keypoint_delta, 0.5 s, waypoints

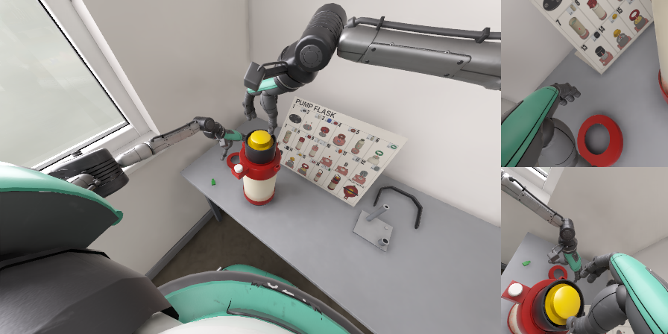R 20 269 356, 1 100 2, -60 -1 80, 62, tips 15 8 125, 24 85 125, 6 85 125, -10 40 66, -21 39 59. L -78 559 521, 1 100 -2, -81 -1 -58, 96, tips 15 26 114, 21 -117 117, 4 -117 118, -13 -118 115, -28 -115 94. Base. Head 19 48. Camera 1344, -2 79 61, 100 2 0

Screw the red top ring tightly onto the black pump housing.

R500500500497500503502500496t500500500i500500500m500501500r500500500l500500500 L504520504501501502499499506t500496502i500502501m500501501r500500500l500500500 B500500500
